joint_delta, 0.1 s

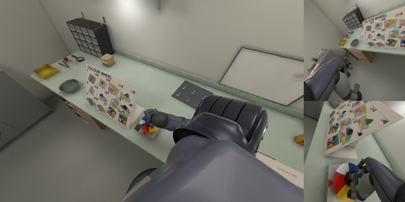R joints -23 34 -14 133 -6 -76 55, 347 -274 69, 0 -1 -100, 93 -36 0, 21, tips 17 22 106, 17 72 108, 6 43 74, -10 40 66, -22 39 59. L joints 68 62 -57 120 68 -75 32, 510 220 337, 0 0 -100, -92 39 0, 31, tips 16 -15 107, 16 -79 108, 6 -44 74, -10 -40 66, -21 -39 59. Torso joints 798. Head -45 52. Camera 102 -53 702, 44 -43 -79, -71 -71 0

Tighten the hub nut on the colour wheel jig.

R479694504479712730341499t500500500i500500500m500500500r500499500l500500500 L500500500499500499500501t500500500i499500500m500500499r500500500l500500500
